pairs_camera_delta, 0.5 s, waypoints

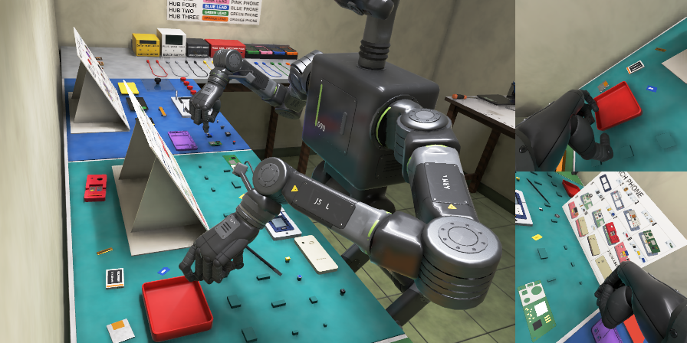R -160 -133 1326, -12 87 47, -53 34 -78, 0, tips 21 44 80, 17 48 125, 6 43 75, -10 40 66, -22 39 60. L -84 197 792, -12 88 47, 86 -15 49, 29, tips 16 -17 107, 16 -77 107, 6 -43 74, -10 -41 66, -21 -39 60. Base. Camera 634, 12 -88 -47

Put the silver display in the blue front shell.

R: position x=+0 y=+0 z=+0 rotation rx=+0.0 ry=+0.0 rz=-0.1 thumb thumb_x=+0 thumb_y=+0 thumb_z=+1 index index_x=-1 index_y=+0 index_z=+0 middle middle_x=+0 middle_y=+0 middle_z=+0 ring ring_x=+0 ring_y=+0 ring_z=+1 little little_x=+0 little_y=+0 little_z=+0 | L: position x=-50 y=+14 z=-20 rotation rx=-3.5 ry=+27.3 rz=+14.6 grip=-1 thumb thumb_x=+0 thumb_y=+1 thumb_z=+0 index index_x=+0 index_y=+0 index_z=+0 middle middle_x=+0 middle_y=+0 middle_z=+0 ring ring_x=+0 ring_y=+0 ring_z=+0 little little_x=+0 little_y=+0 little_z=+0 | base forward=+0 left=+0 turn_left=+0.0
